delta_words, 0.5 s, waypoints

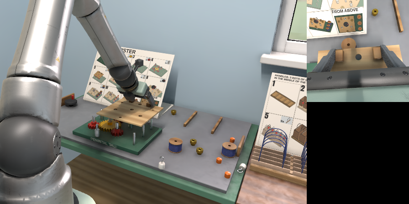R -32 409 1021, 30 73 61, 90 0 -45, 95. Base. Camera 539, 2 38 93, 100 -5 0

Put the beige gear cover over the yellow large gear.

R left 85 down 12 away 8 tipaway 0 close 10 B500500500
